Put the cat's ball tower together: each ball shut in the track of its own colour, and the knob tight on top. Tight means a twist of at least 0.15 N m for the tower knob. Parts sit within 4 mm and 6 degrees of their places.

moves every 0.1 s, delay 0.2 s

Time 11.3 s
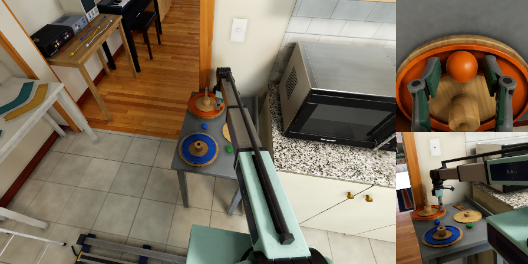C553 R534713466499600499466499406054e535652441

hold
R500491499500500500514
R501481499
R501469495500501500500
R500461490500503500500
R496459480500509500500
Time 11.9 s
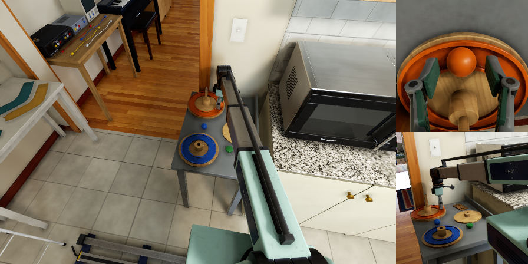C553 R534706465499600499465499406068e535647441

R493462470500515500500
R492470462500519500500
R492479459500521500500
R490488460500521500500
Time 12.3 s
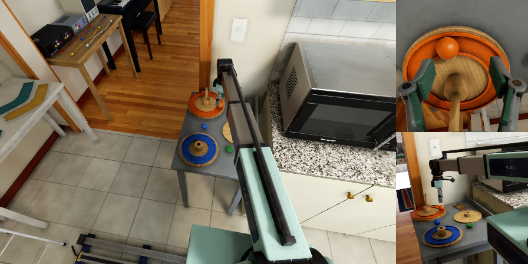C553 R532694456499600499452499412068e533635431

R487493461500521500500
R483496462500521500500
R481497462500521500500
R479498463499521500500
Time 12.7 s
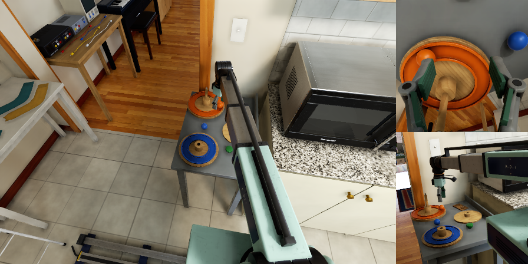C553 R526691440499600500428500430068e529632417

R478497463499521500500
R477497464500521500500
R478496463500521500500
R478498464500521501500
